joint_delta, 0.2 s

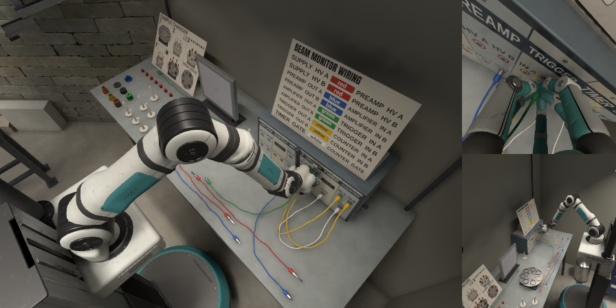R joints 25 48 106 -48 -24 136, 700 -211 153, 73 0 -69, -22 -95 -23, 8, tips 0 -10 143, 9 -3 142, 5 8 142, -5 15 145, -12 -8 145. Torso joints 844. Base. Camera 186 -435 1064, 34 46 -82, 74 -67 -7

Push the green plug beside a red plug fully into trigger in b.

R512526527608372380510t500489503i510497503m508509503r494502500l493501500 B500500500
